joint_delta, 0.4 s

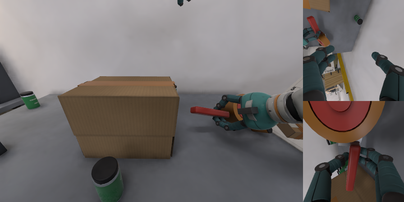R joints 69 75 -93 122 0 -45 -75, 508 -233 874, 79 21 -58, -59 -5 -81, 16, tips 0 -17 145, 12 19 147, -12 15 146. L joints 113 28 -63 57 -90 76 63, 614 -76 1218, 43 -38 -82, 90 21 38, 86, tips 0 52 145, 12 -51 146, -12 -51 146. Torso joints 485. Base. Head 0 26. Camera 200 -1 1072, 90 0 -44, 0 -100 0

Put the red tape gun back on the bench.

R639433383392791574362485t500521491i500475488m500487496 L501500500500500500500499t500500500i500500500m500500500 B500500500
